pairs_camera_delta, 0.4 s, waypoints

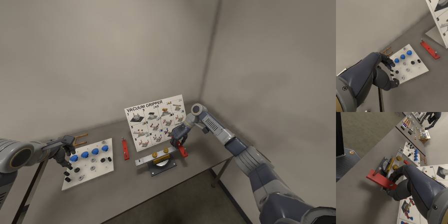R 66 193 669, 0 79 61, -92 24 -31, 22, tips 15 29 124, 23 66 125, 6 66 125, -10 43 56, -23 42 51. L -411 193 466, 0 79 62, 45 55 -70, 42, tips 15 -18 125, 24 -75 126, 6 -75 126, -10 -40 66, -21 -39 59. Base. Camera 678, 0 -79 -61

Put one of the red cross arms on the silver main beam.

R: position x=+0 y=+1 z=+1 rotation rx=+0.1 ry=+0.0 rz=-0.1 grip=-13 thumb thumb_x=+0 thumb_y=-1 thumb_z=+0 index index_x=+0 index_y=+1 index_z=+0 middle middle_x=+0 middle_y=+1 middle_z=+0 ring ring_x=-1 ring_y=+0 ring_z=+0 little little_x=-1 little_y=+0 little_z=+0 | L: position x=+0 y=+0 z=+0 grip=-1 thumb thumb_x=+0 thumb_y=-1 thumb_z=+0 index index_x=+0 index_y=+1 index_z=+0 middle middle_x=+0 middle_y=+1 middle_z=+0 ring ring_x=+0 ring_y=+0 ring_z=-1 little little_x=+0 little_y=+0 little_z=+0 | base forward=+0 left=+0 turn_left=+0.0
